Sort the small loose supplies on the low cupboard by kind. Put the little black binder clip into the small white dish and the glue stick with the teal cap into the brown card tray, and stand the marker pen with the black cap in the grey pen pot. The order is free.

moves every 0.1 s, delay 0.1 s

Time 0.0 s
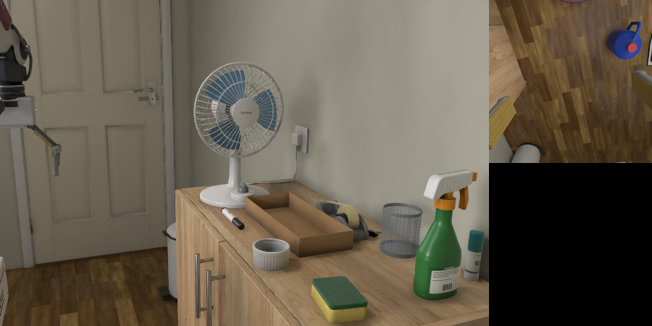C513 R376565492500600500407500464144

hold
R506500501
R515500502
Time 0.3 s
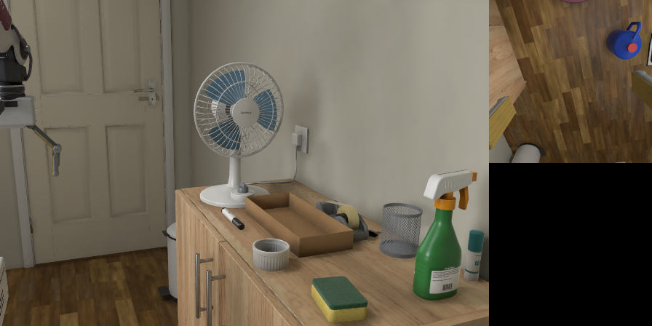C513 R377565492500600500407500464144

R531499504501500501500
R545499506503501501464
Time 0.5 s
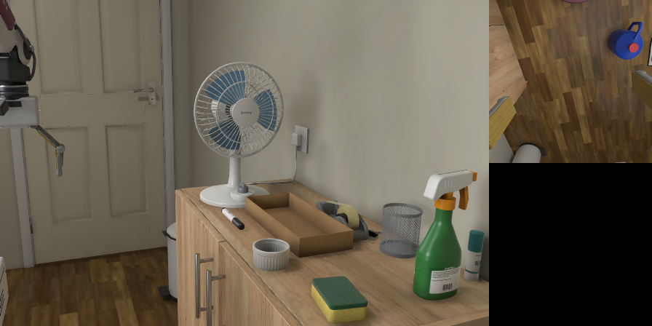C513 R381565492500600500407500464144

R557499507505502501500
R563499508506502501460
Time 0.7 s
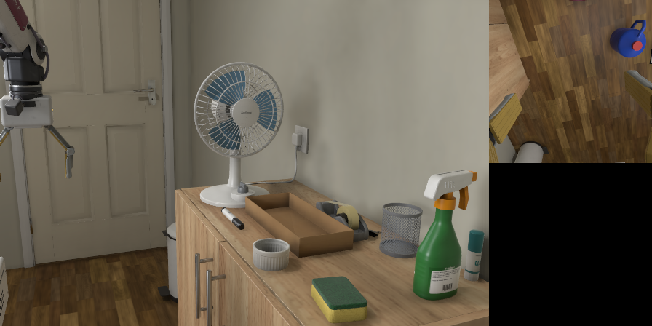C513 R387565493499600502407500464119

R567498509508503502466
R568498509509503502460
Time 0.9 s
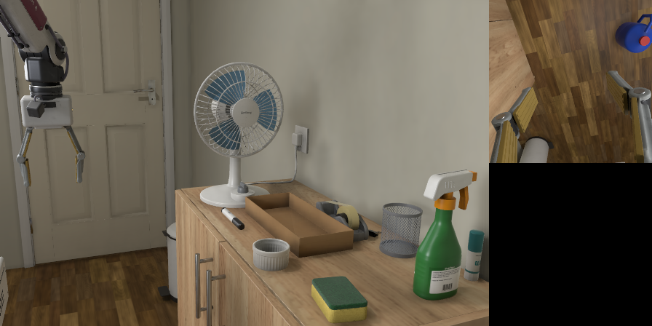C513 R401565495497600507406500466076

R568498509510504502466
R568498509510504502500
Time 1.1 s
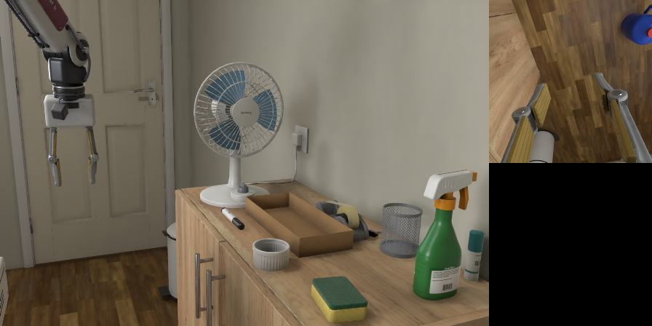C513 R409564496496599511406500467046

R568498509510504501500
R568498509510504501500
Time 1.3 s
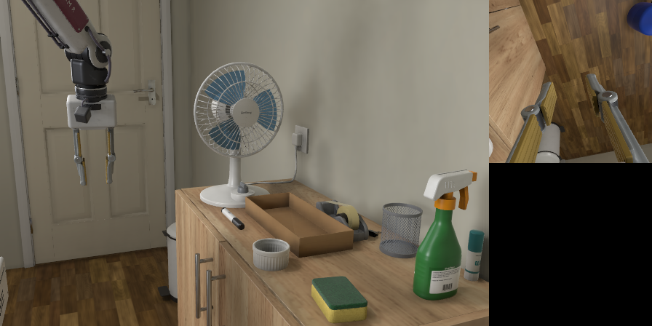C513 R424564498494598518405500470042

R568498509510504501500
R568498509510504502500
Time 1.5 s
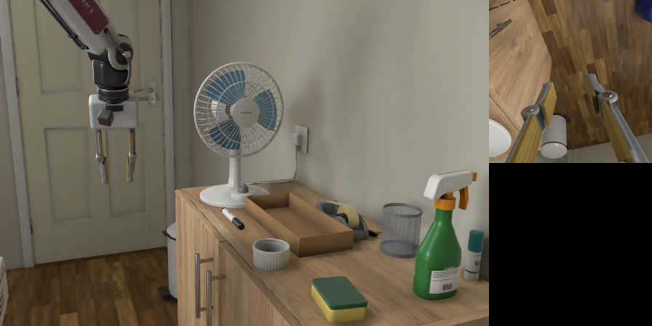C513 R435564499494597524404501472042

R568497509510504502500
R568496509511504502500
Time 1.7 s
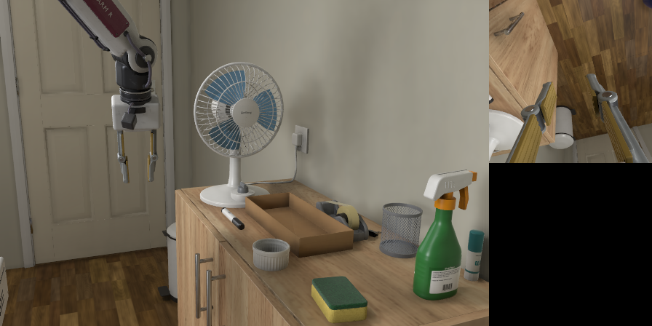C513 R447563501493595530403500474042

R568496509511504502500
R568497509511505502500
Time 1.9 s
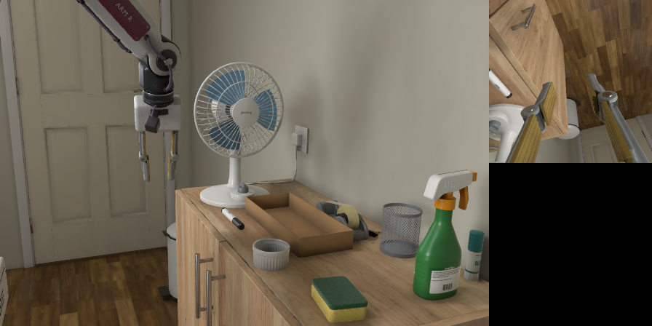C513 R455563502492594534403500476042

R568501509510505502500
R567505510510504502500
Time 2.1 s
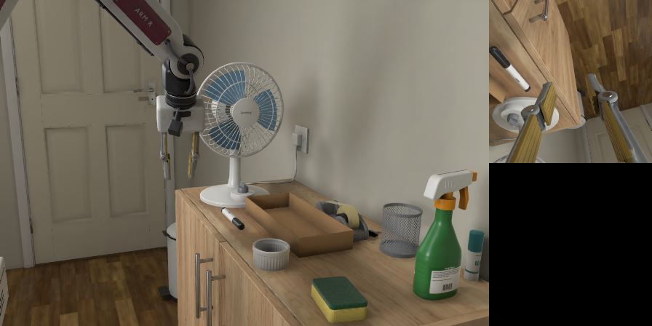C513 R467562503491591540402500478042

R566510511509503502500
R565515512508503501500
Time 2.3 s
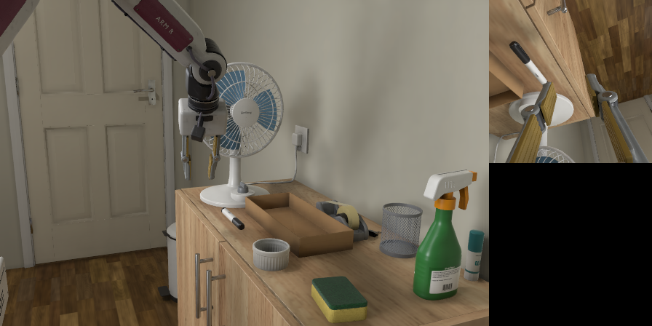C513 R478563505491589545402500481042

R559521512507503501500
R550526512505502500500
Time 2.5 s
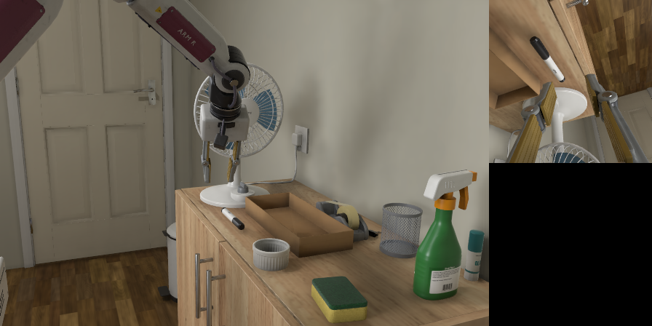C513 R492567507491586550402499482042

R535529511
R519530510
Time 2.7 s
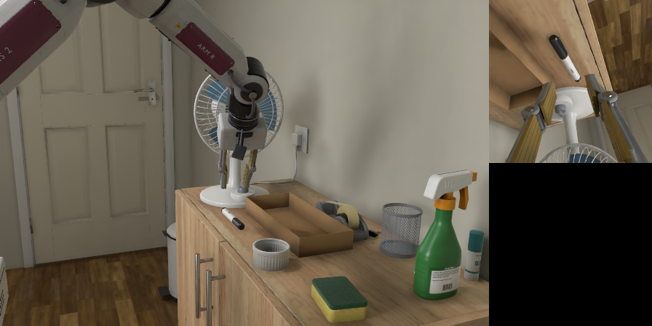C513 R499571509490585551402499483042

R507524507
hold
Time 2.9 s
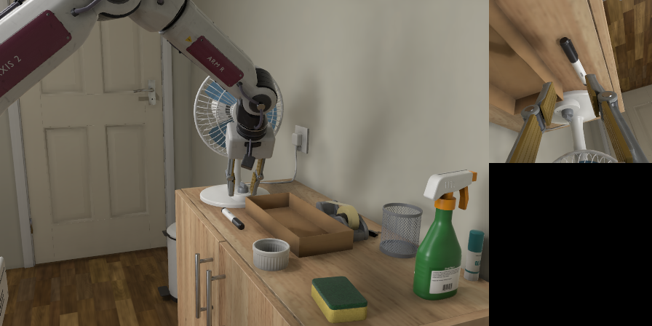C513 R501575510491585552401500483042

hold
R500501500
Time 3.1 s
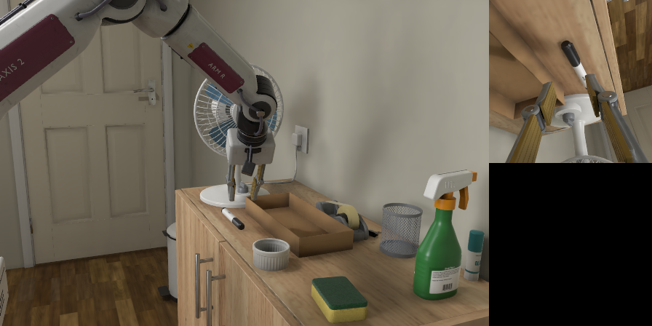C513 R501577511491585552401500483042

hold
hold
R499507500500498500500
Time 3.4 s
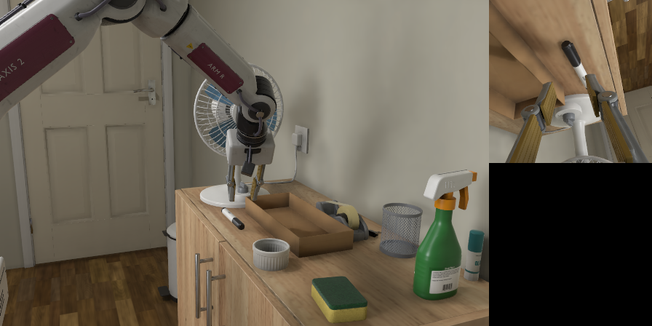C513 R501577511491585552401500483042

R499515500500495500500
R498521500500492500500
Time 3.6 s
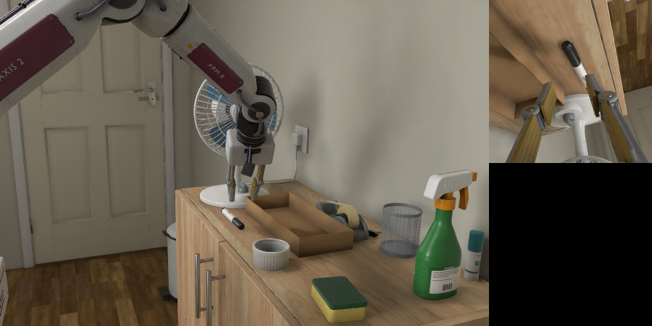C513 R501578511491585552402500483042

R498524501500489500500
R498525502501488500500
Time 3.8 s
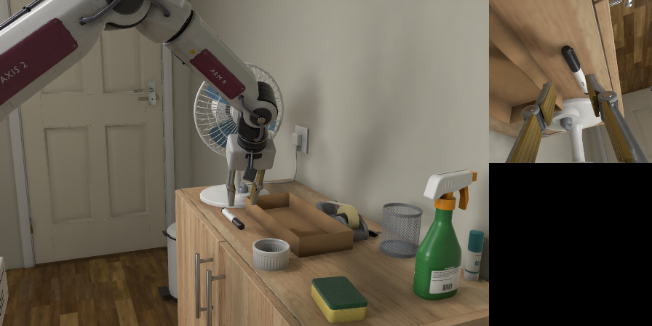C513 R500581511489585551402500479042

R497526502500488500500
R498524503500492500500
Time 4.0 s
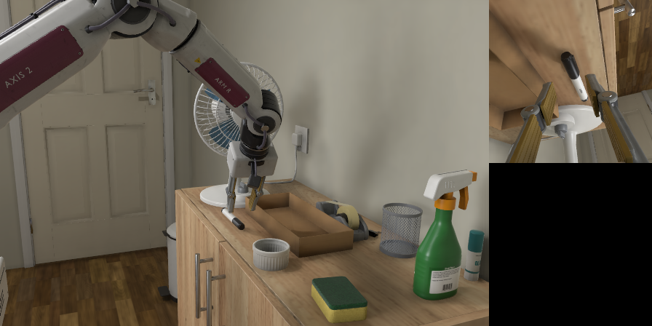C513 R500585511485585551404500472042

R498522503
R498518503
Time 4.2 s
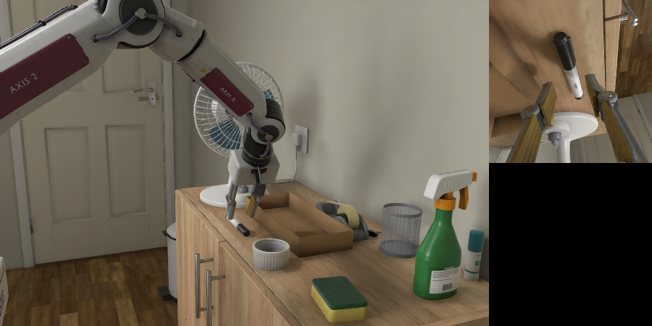C513 R500591511482585549406500465042

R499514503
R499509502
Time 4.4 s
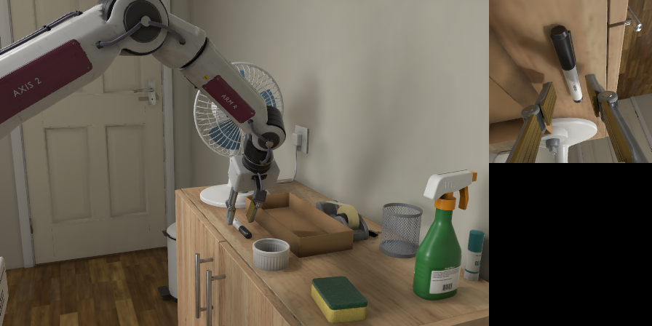C513 R499594512482585549406500465042

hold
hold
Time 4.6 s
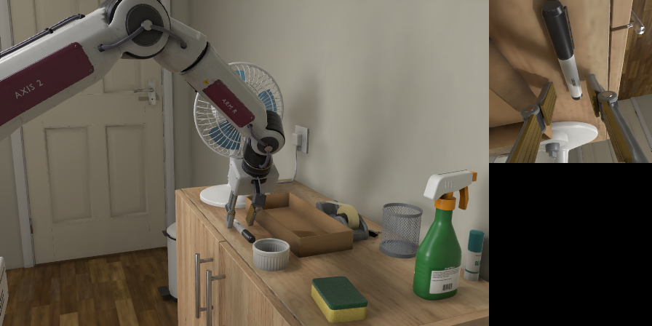C513 R499595512482585549406500465042

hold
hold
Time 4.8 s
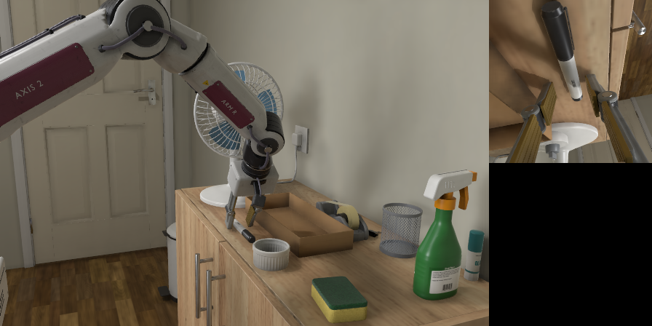C513 R499595512482585549406500465042

R503497490
R505494479
R509493466500501500500
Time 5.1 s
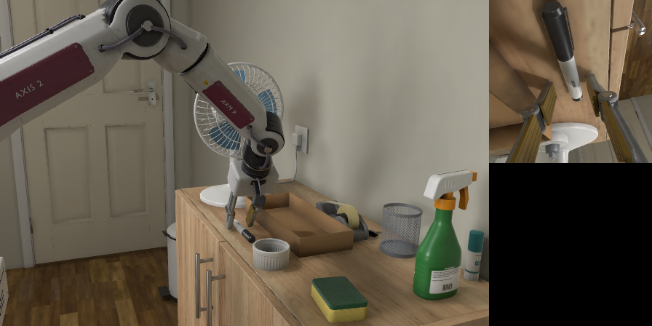C513 R499595512482585549406500465042

R511495461
R512499460500501500500
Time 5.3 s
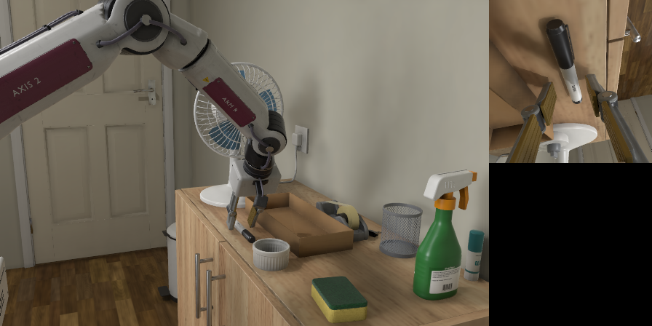C513 R500594507482585550406500465042

R511502464
R509505472
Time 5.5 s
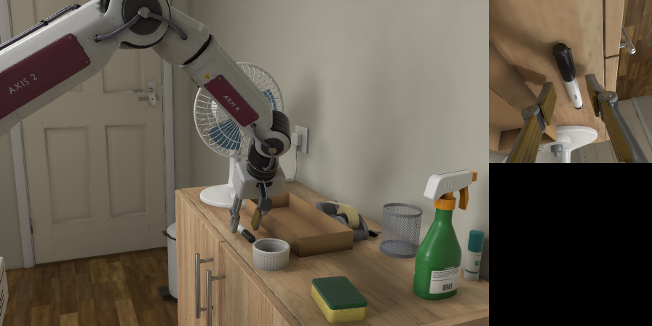C513 R503593500483585550406501466042

R507506479
R504504488
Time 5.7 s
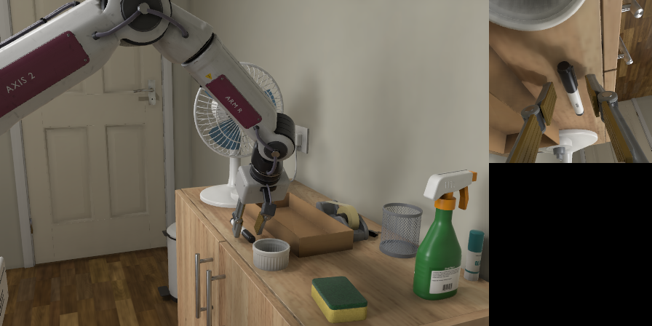C513 R504594494483585550406501466042

hold
hold
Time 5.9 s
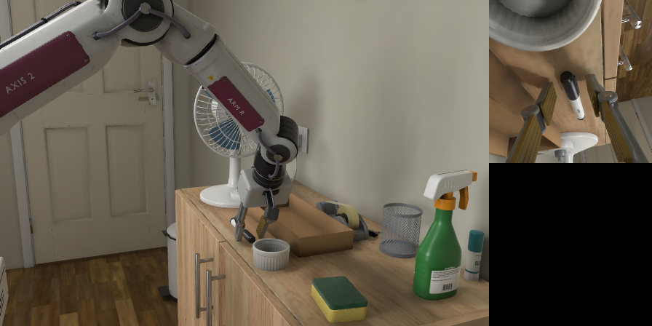C513 R505595492483585550406501466042

hold
hold
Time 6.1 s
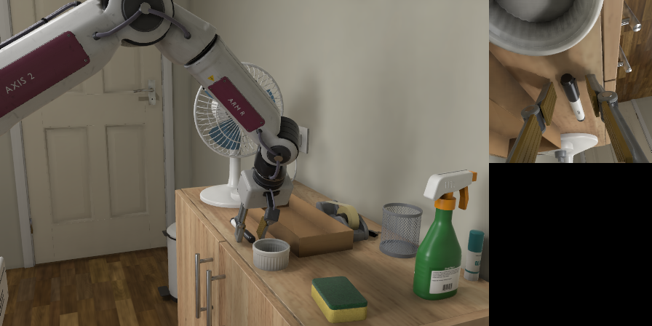C513 R505595491483585550406500466042

R500500500500500500460
R500500500500500500460
R500500500500500500460
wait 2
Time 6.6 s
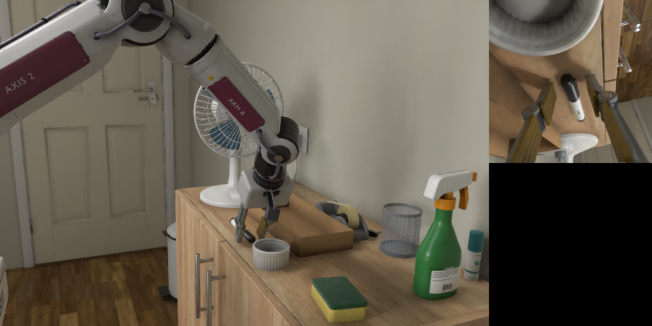C513 R505595491483585550406500466042

R500500500500500500472
hold
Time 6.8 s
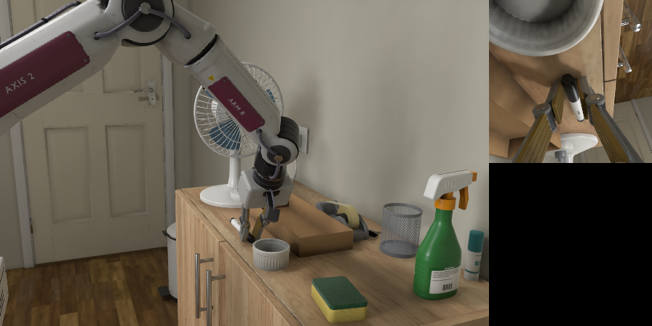C513 R505595491483585550406500466019

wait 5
R501490500
R503479498501501499500
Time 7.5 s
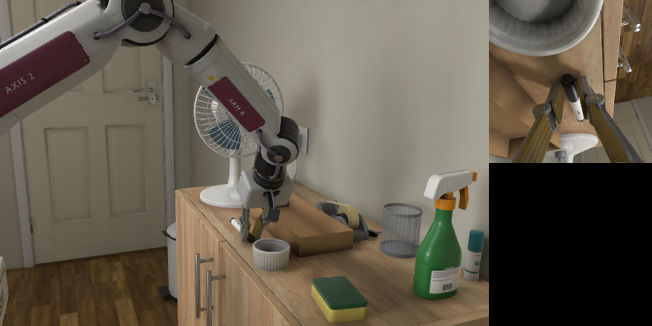C513 R505595491482585550406500466019

R511465496503500495500
R521459493504498491500
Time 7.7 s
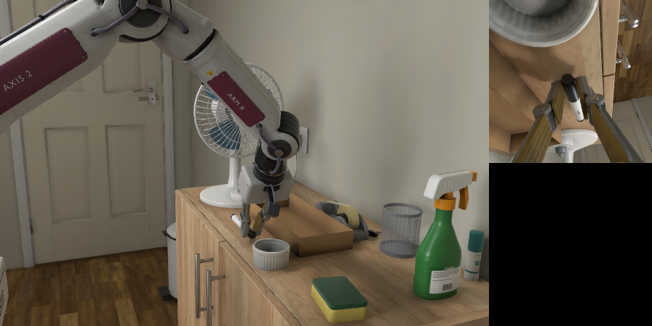C513 R506589491484585551406503467019

R532463491505495487500
R539472490506491485500
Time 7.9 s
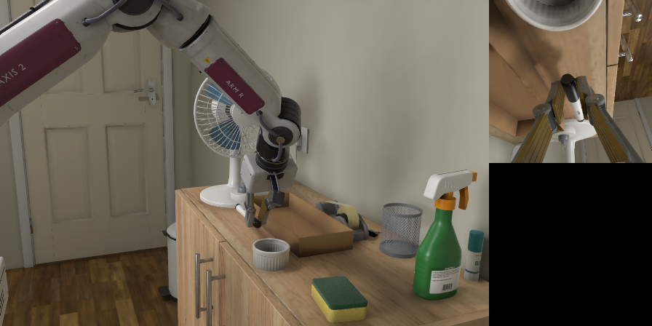C513 R510584490488584552406508465019

R540482491506489483500
R539487492505488482500
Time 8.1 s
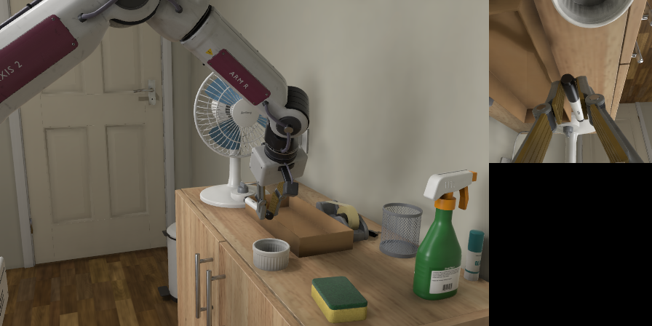C513 R518579488493583555411520459019

R536490493504488482500
R533491493503488481500
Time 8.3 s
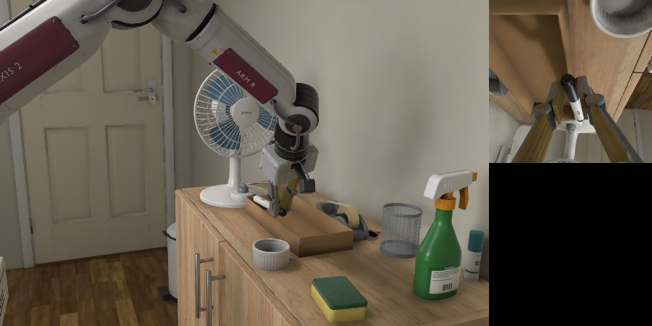C513 R523577487497582556415527455019

R532490493502489481500
R530490494501490480500
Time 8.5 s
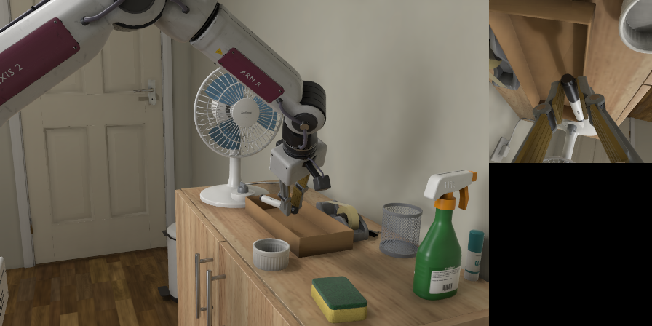C513 R528576485501582558422537450019

R530488495500490480500
R529487495499491480500
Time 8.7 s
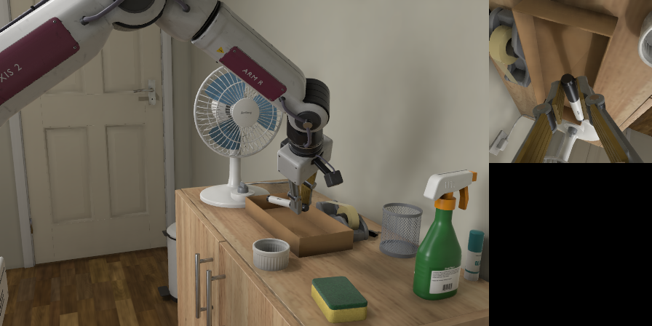C513 R533574484507581558430546445019

R528486495498491480500
R527485496497491479500
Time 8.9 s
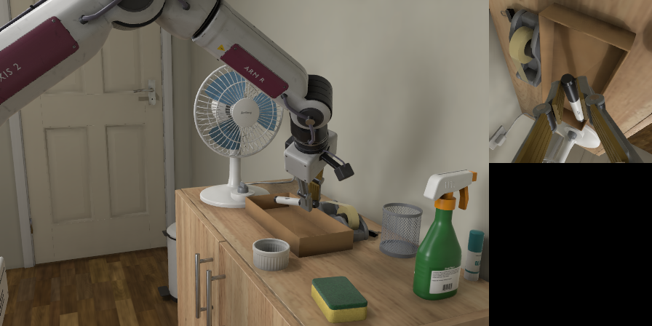C513 R538572483513580558439553441019

R526483497495491480500
R525482497494492480500
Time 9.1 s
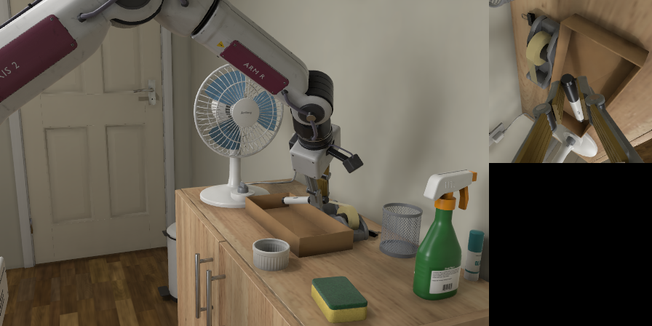C513 R543569483520579558449559437019

R524481498493493480500
R523480498492493480500
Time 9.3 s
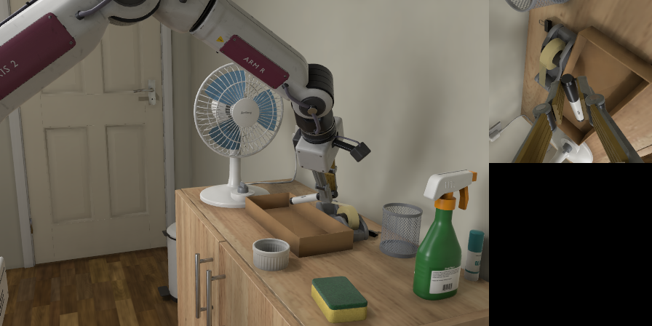C513 R548566482528579555462562431019

R522480498491493481500
R521479498490493481500
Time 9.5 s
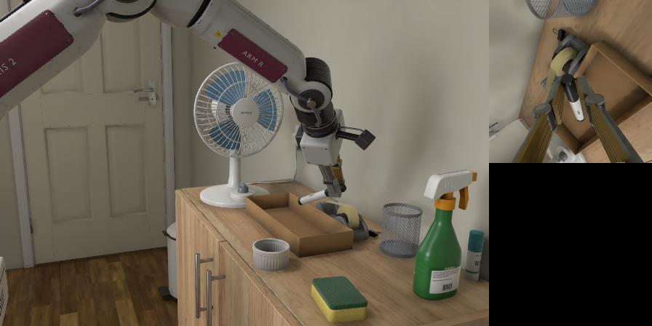C513 R551563482533578553469562428019

R521479498490493482500
R520479499489493482500
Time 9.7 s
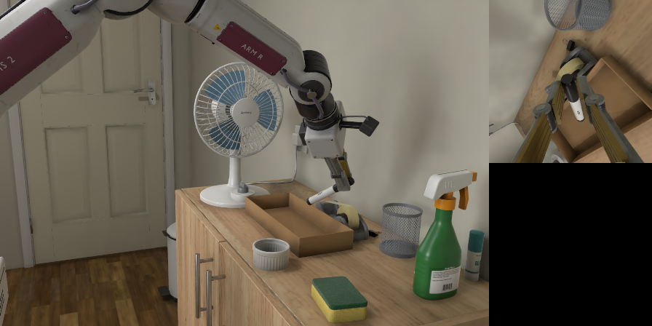C513 R555559481540577549482560422019

R520478500488493482500
R520478500488492482500
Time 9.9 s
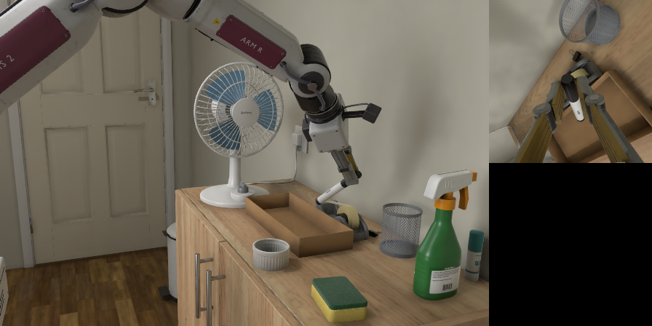C513 R558556481545576547489557419019

R520478500487492483500
R520478500487492484500
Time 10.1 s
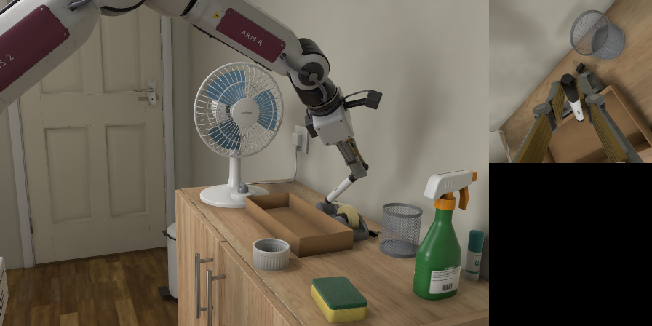C513 R562551481552574543501550413019

R520478501486492485500
R520479500485492485500
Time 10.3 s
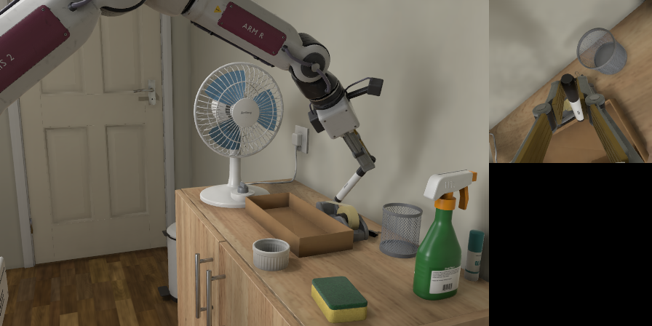C513 R566548481556573540509542410019

R521479500485492486500
R523479500484492487500
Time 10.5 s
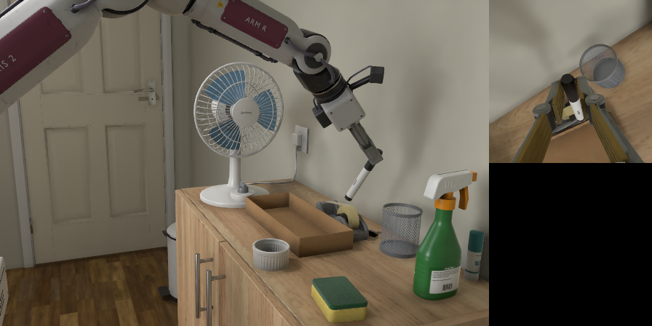C513 R569544481560571536517533407019

R526479501483493487500
R531480501483494487500
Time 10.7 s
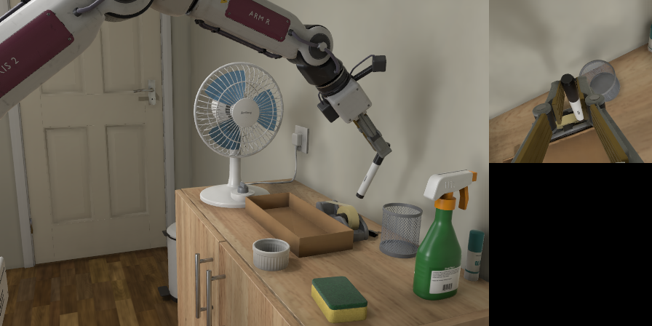C513 R572541481563571533522525406019

R536482501485497488500
R540487500488499489500
